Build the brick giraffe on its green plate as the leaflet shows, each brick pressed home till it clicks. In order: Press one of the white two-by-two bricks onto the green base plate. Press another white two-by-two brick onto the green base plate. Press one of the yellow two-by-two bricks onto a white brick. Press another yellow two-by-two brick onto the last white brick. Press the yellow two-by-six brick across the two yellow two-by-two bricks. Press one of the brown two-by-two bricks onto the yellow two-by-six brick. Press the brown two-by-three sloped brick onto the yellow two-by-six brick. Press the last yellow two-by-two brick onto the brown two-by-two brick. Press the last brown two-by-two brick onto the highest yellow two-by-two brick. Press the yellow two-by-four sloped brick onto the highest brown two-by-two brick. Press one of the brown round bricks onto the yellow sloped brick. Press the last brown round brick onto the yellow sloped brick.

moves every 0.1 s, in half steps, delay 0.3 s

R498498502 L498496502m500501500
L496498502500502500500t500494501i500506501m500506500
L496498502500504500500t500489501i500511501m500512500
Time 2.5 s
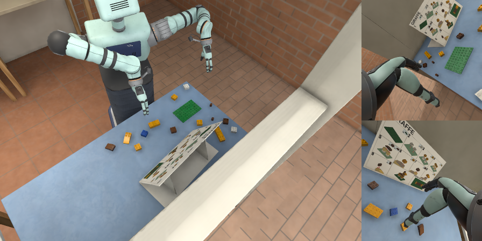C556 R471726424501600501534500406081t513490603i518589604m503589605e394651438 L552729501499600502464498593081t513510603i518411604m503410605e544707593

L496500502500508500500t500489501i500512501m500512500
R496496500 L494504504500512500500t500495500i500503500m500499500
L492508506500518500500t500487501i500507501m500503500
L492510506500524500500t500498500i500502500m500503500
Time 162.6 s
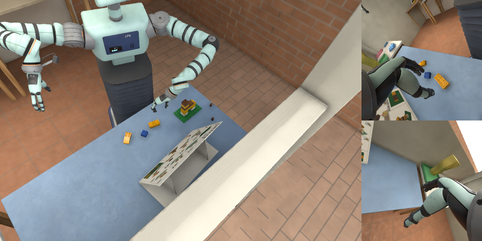C556 R378687397501600500500500400081t513490603i518589604m503589605e318661463 L486751434501600501595499532048t512491605i518431605m504431605e551696498

L431528467498522500500e437526437
L429526467498522500500
L429526465498522500500
L431526465498522500500
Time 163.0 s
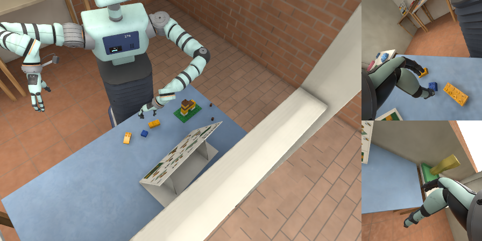C556 R378687397501600500500500400081t513490603i518589604m503589605e318661463 L470758426501600501599499515048t512491605i518431605m504431605e538702483

L431528467498522500500
L433530467498522500500
L447536474498518500500
L465540483498512500500
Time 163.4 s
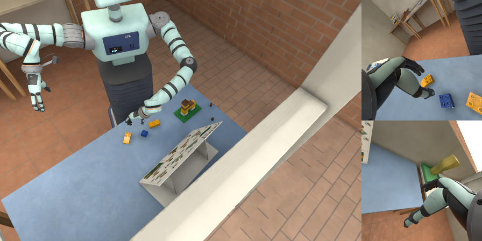C556 R378687397501600500500500400081t513490603i518589604m503589605e318661463 L454764417501600501600499497048t512491605i518431605m504431605e520709472

L484540489
L498538498496502500500
L502526502
L502514502
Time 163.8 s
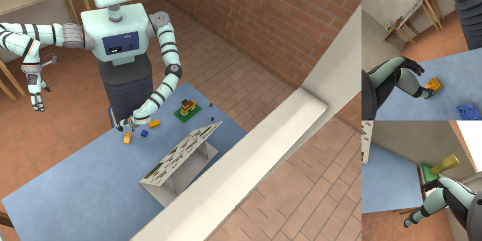C556 R378687397501600500500500400081t513490603i518589604m503589605e318661463 L445773413501600501599499487048t512491605i518431605m504431605e504715468

hold
hold
hold
hold
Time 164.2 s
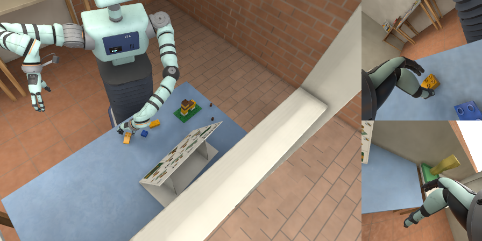C556 R378687397501600500500500400081t513490603i518589604m503589605e318661463 L445778412502600500599499486048t512491605i518431605m504431605e503717469

L502500504
L500504504
L500508504
L500512504500498500500
L502514504
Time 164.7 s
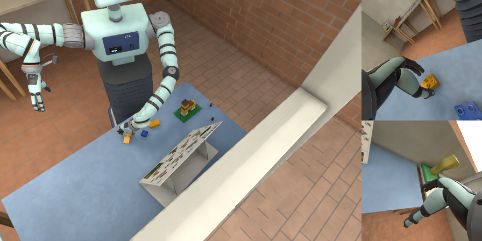C556 R378687397501600500500500400081t513490603i518589604m503589605e318661463 L445779413502600500599498486048t512491605i518431605m504431605e502718469

L502512506
L502508506
L500504504
L500500504
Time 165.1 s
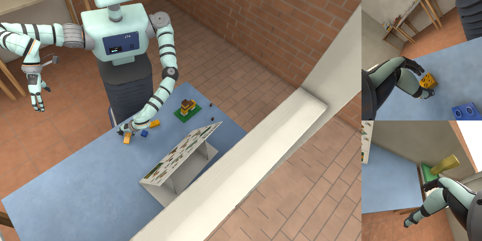C556 R378687397501600501500501400081t513490603i518589604m503589605e318661463 L445782413502600500599498487048t512491605i518431605m504431605e502720470

hold
L502498502
hold
hold
